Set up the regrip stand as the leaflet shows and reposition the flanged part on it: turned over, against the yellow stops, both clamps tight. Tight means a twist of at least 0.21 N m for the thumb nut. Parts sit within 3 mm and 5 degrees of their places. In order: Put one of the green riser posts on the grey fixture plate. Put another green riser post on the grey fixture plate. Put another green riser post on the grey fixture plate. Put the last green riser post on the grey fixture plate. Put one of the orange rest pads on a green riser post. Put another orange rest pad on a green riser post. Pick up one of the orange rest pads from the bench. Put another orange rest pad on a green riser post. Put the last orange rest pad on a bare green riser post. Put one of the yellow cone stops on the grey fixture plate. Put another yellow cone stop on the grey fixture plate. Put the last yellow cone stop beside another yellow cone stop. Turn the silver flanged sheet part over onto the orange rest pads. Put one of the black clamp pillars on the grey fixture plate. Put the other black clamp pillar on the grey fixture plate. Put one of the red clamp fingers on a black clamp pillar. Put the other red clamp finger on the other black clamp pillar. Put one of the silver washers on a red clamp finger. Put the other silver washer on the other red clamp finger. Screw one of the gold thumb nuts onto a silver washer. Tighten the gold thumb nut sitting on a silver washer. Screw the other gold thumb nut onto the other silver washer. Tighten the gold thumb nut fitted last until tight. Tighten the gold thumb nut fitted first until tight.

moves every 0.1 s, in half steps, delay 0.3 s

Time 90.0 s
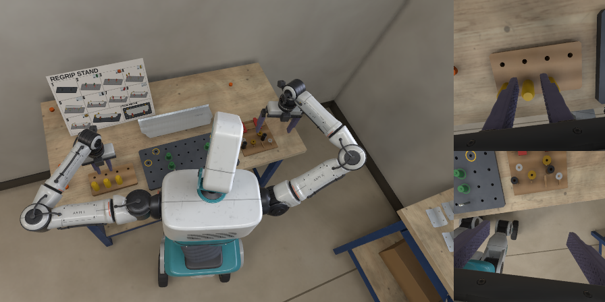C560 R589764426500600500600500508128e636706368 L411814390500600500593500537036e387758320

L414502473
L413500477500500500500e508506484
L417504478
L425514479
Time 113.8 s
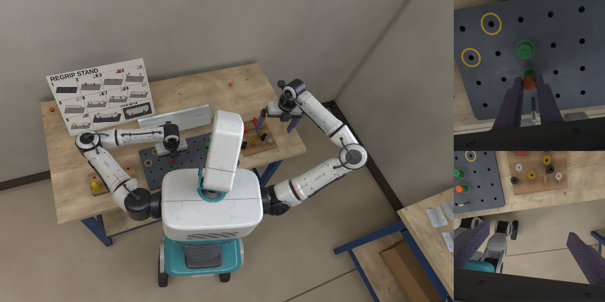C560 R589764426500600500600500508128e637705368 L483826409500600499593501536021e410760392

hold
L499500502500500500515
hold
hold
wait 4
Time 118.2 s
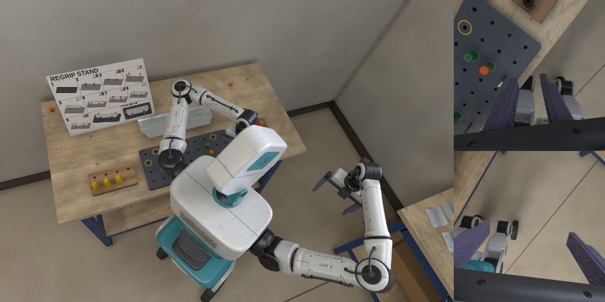C560 R641764346500600501574501432128e632705275 L556799414499600500590501456036e492747453

B500500435
B500500440
B500500446
R499500502 B500500453
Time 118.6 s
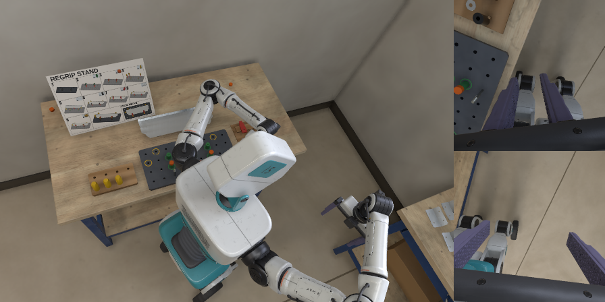C560 R642764320500600501557501418128e618705252 L574799405499600500578501438036e521747457

L499500502 B500500460
B500500467
B500500475
L498500499 B500500483
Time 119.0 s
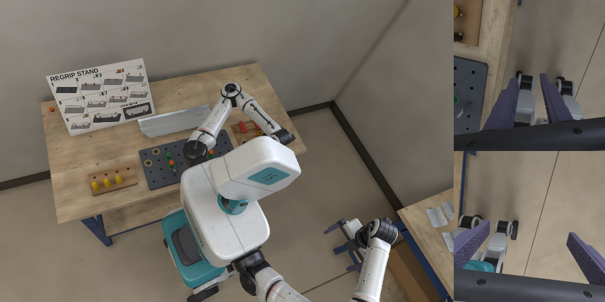C560 R639764302500600501543501410128e604705238 L586799396499600500567501426036e543747456

R501500503 L497500501 B500500491
B499500497
B494500500
B488500501
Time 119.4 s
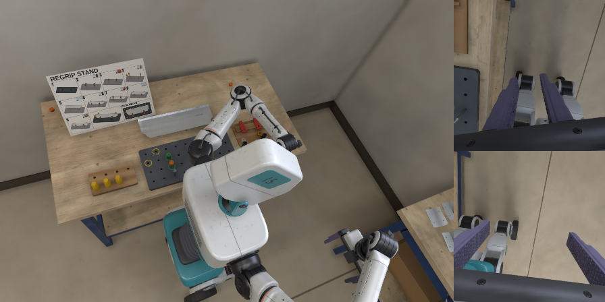C560 R637764294500600501537501407128e596705232 L590799391499600500562501422036e553747454

B481500500
B475500499
B469500499
B464500500
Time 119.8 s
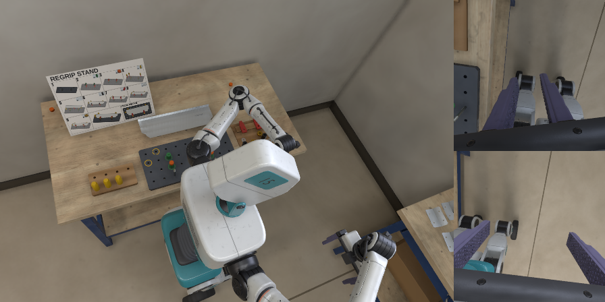C560 R634764293500600500537500407128e594705231 L587799390499600500562501422036e551747453

B458500500
B453500500
B449500500
B445500499
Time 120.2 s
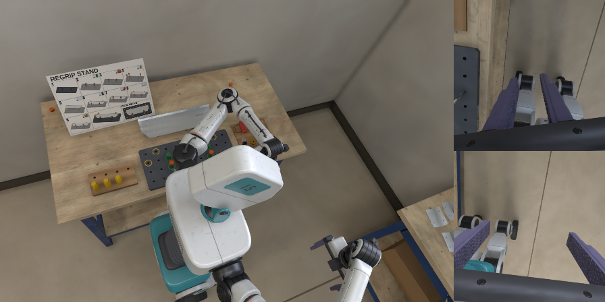C560 R621764287500600500537500407128e582705226 L574799385499600500562501422036e539747449

B440500499
B437500500
B434500500
B432500499
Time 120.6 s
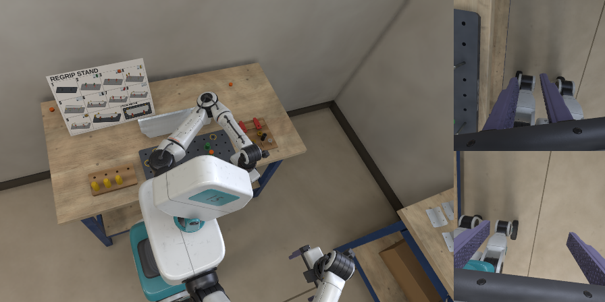C560 R599764279500600500536500407128e561705218 L553799376499600500562501421036e518747440

B430500499
B428500500
B427500500
B427500499
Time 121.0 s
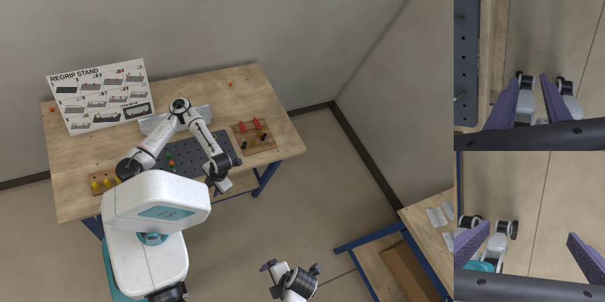C560 R572764268500600500536500407128e534705207 L525799366499600500562501421036e492747430

B428500499
B429500500
B430500500
B431500499
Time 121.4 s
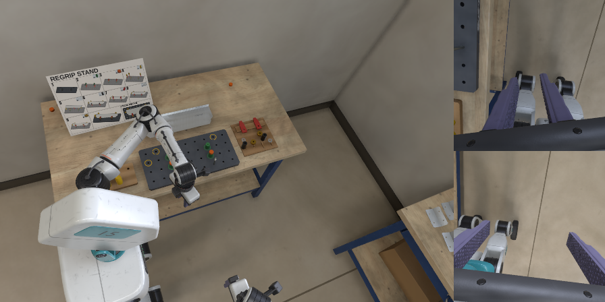C560 R542764256500600500536500407128e504705195 L495799354499600500562501421036e462747418

B434500499
B438500500
B441500500
B445500499
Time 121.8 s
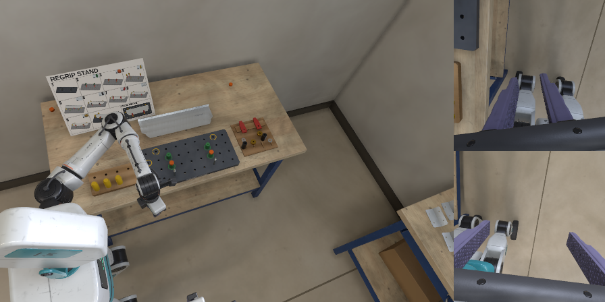C560 R513764244500600500536500407128e475705184 L467799342499600500561501421036e434747407

B449500499
B454500500
B459500500
B465500500
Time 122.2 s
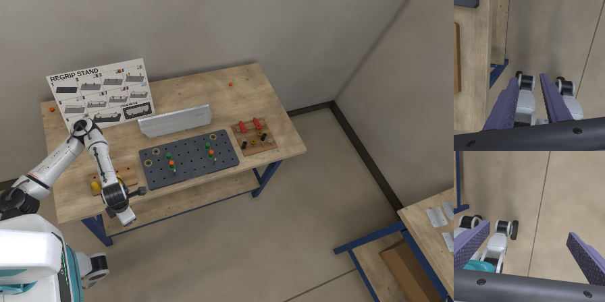C560 R489763235500600500536500407128e451705174 L443799333500600500561501421036e410747397

B470500500
R502500501 B476500500
B482500500
B489500500
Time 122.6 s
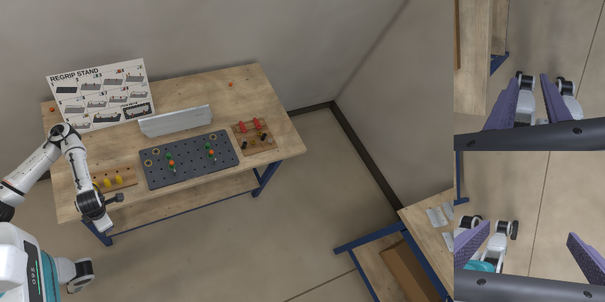C560 R473763229500600500536500407128e433705167 L427799327500600500561501421036e392747391

B495500500
hold
hold
hold
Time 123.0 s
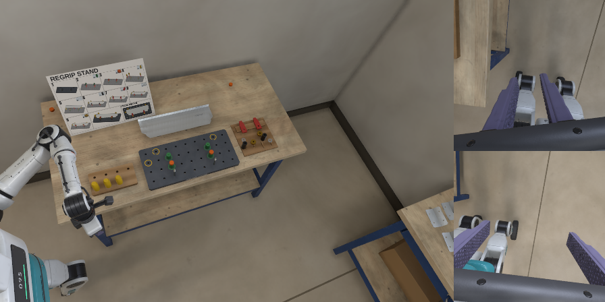C560 R467763226500600500536500407128e426705164 L421799324500600500561501421036e385747388

hold
L490500518501502498500
L480498540
L469496561501504496500
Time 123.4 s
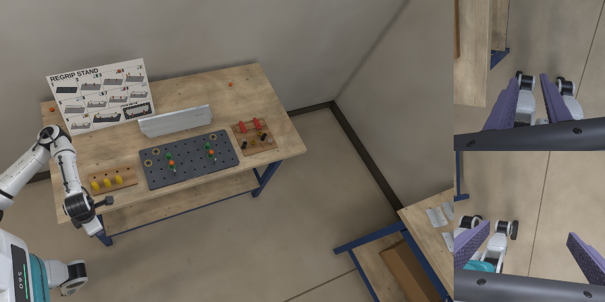C560 R467763226500600500536500407128e426705164 L421799324499600500561501421036e385747387

L461496573503506497500
L457498576503506497500
L457498578503506497500
L458498581503506497500
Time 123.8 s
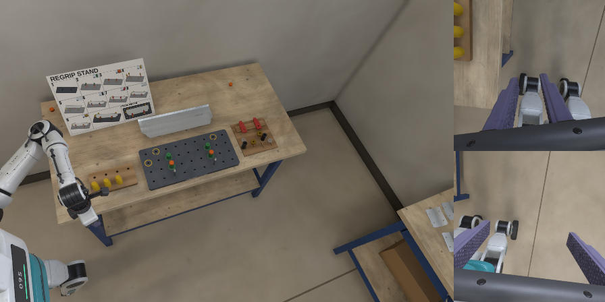C560 R467764226500600500536500407128e426705164 L416798334502600501559500419036e376748392

L460498581503506497500
L460498581503506497500
L460500580505506497500
L460500580506506496500
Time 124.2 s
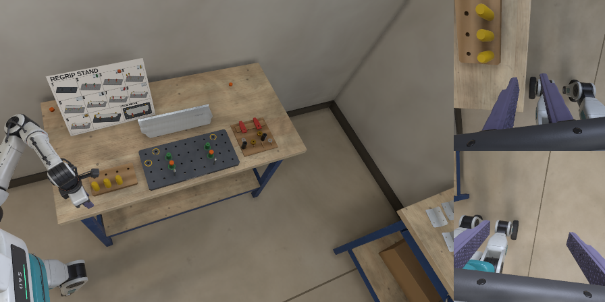C560 R467763226500600500536501407128e426705164 L407798352505600502555499417036e354751399

L463498578504506495500
L460498575503504497500
L452500573503504497500
L447502569506504496500
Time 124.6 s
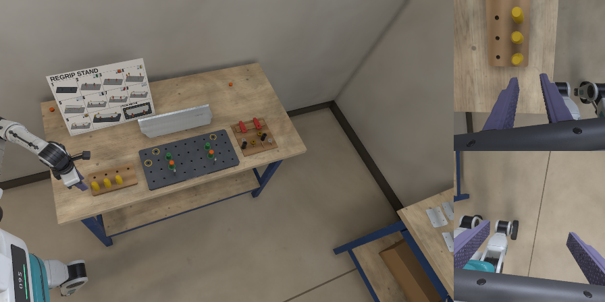C560 R467764226500600500536501407128e426705164 L400798367508600504552500414036e331754398

L442502565506500496500e418510462
L442502560506496494500
L440500558507492492500
Re500496500 L435502556506490494500e429514447
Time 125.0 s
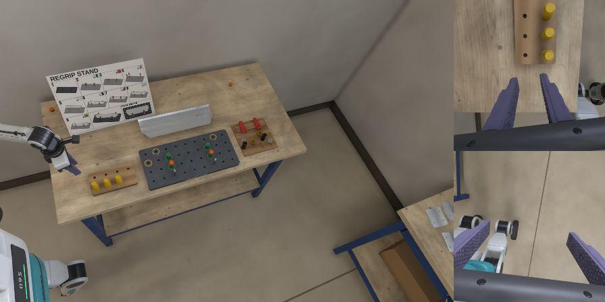C560 R467763226500600500536500407128e426705164 L388798385512599507549500413036e312754392

L431504555506490494500
L429504554507490492500
L427504553507488492500
L426504551506488494500e451520439
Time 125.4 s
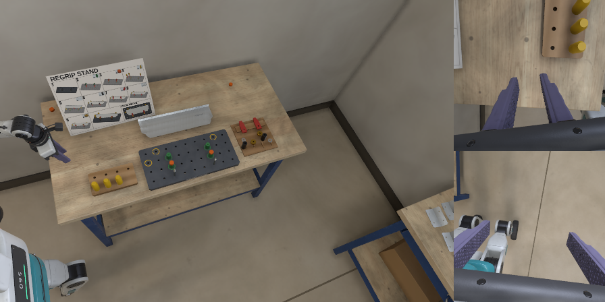C560 R467763226500600500536500407128e425705165 L374798398517598511554500416036e295757381

L428506552508490494500
L428504550509490492500
L429502548507490492500e474522451
L428504550506490494500
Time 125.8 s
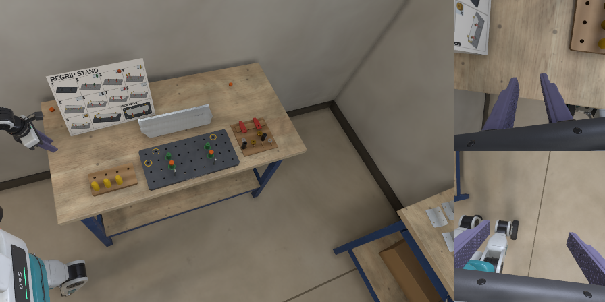C560 R467763226500600500536500407128e425705165 L358799410522596517560501420036e282761368

L431508555506490494500
L437510557507488492500
L442510559507488492504e496518486
L449514563506492494500
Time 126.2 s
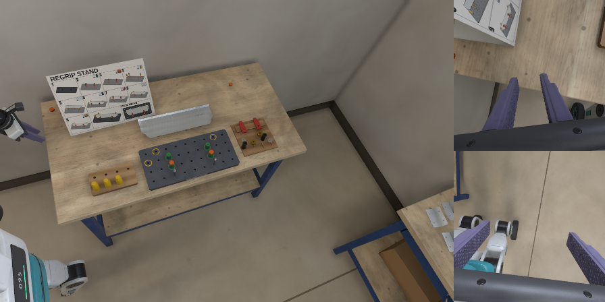C560 R467763226500600500536500407128e426705164 L343800421526593524566501425036e276765357

L458520568508494494503
L466522571508494494500
L473522573508494494505
L481528576508494494500e518516527
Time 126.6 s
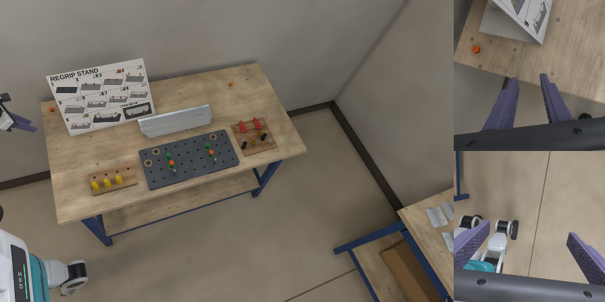C560 R467764226500600500536500407128e425705164 L332803432530591529571499429036e274768353

L486532580508494494503
L488532585508494494500
L488532585508494494505
L490528579508494494500
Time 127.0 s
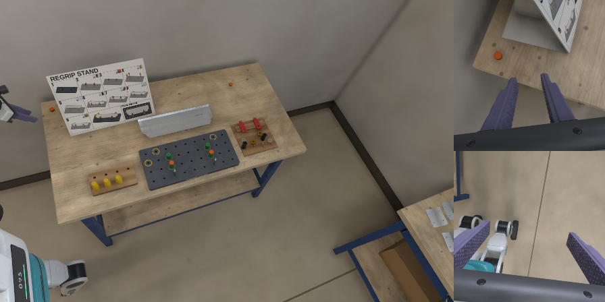C560 R467763226500600500536500407128e425705164 L325809450534587535574499432039e277771358

L489526570508496496500
L492518554507496498500
L496510537
L498504518503498499500
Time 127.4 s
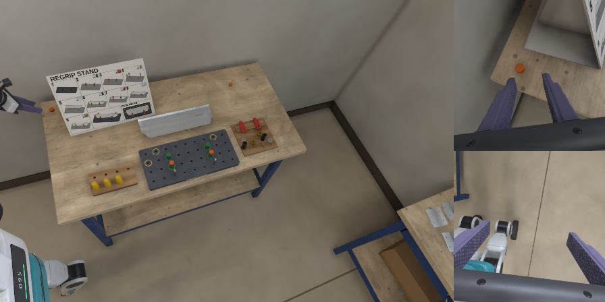C560 R467764226500600500536500407128e426705164 L323816468536584541576499435044e283772367

L500500506
hold
hold
hold
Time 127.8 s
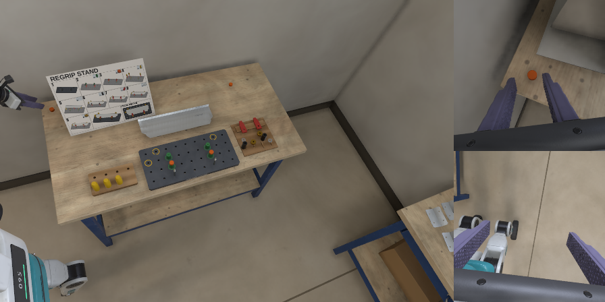C560 R467763226500600500536500407128e426705164 L322818475537582543577499436044e287772371

L505510504
L509524510500500500497
L516536514500500500507
L518544517500500500505e515516511
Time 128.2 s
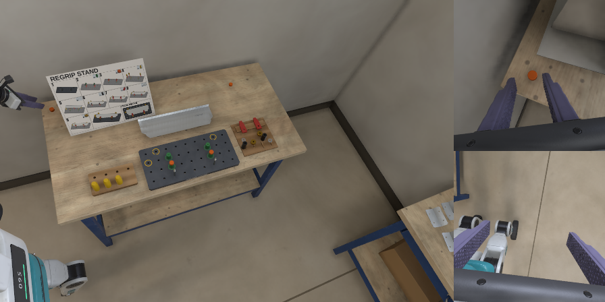C560 R467763226500600500536500407128e426705164 L322818475536582544577500436044e287772371

L518546517
L516544516
L513532513
L508520509
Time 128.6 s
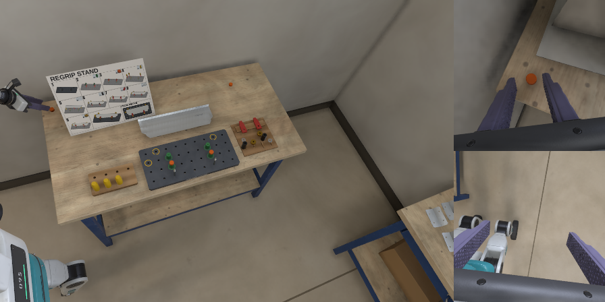C560 R467764226500600500536500407128e426705164 L325827478537582544577500436041e289774374

hold
L500502500
L500500500
hold
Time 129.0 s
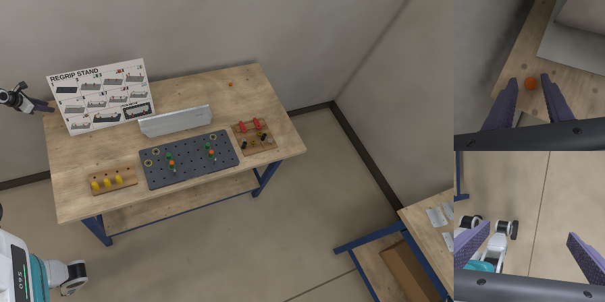C560 R467763226500600500536500407128e425705165 L328833480536582543577500436039e293776376

hold
L502502501
L503506503
L505510504
L505512504
L504510506
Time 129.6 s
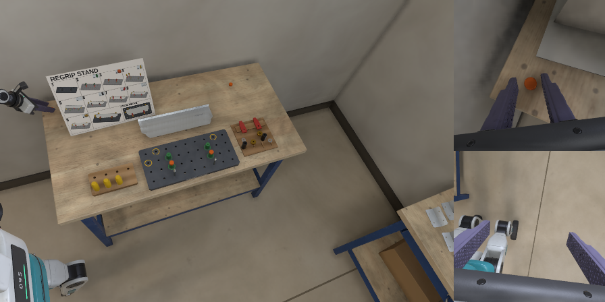C560 R467763226500600500536500407128e425705165 L328834480536582544577500436039e293776376

L504510506
L505508504
hold
L500502500
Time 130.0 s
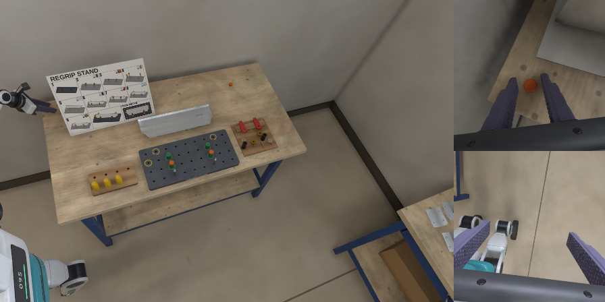C560 R467763226500600500536500407128e425705165 L329836482536582544577500436039e294776377

hold
hold
hold
L500500500500500500461
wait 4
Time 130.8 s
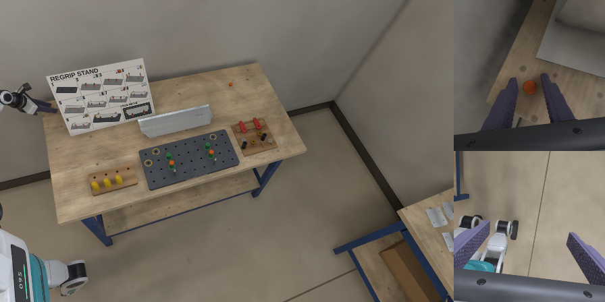C560 R467763226500600500536500407128e425705165 L329837482536582544577500436039e295777378

hold
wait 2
L496482494
L490460486
L485440476
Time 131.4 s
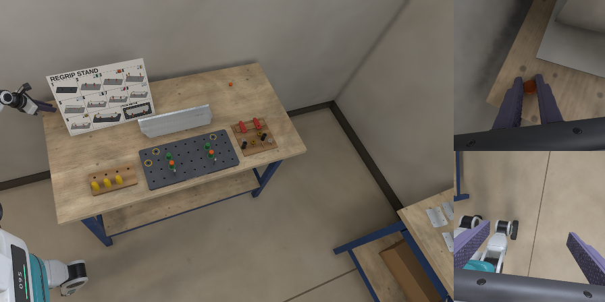C560 R467763226500600500536500407128e425705165 L329837482536582544577500436021e295777378

L483428469
L488434454499502502500
L495448439497504503500e465498459
L501456429496504501500
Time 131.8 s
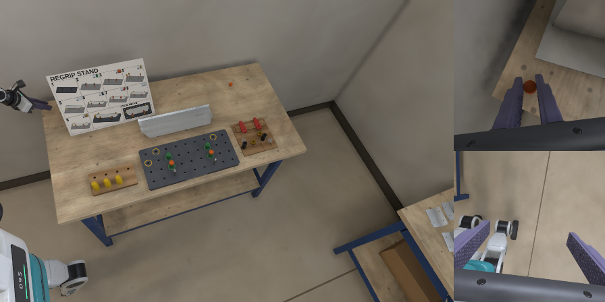C560 R467763226500600500536500407128e425705165 L327827478536582544577500436021e291775375

L503462423496506501500
L503464417495506503500
L505464415495506503500
L509466417495506503500e477498456
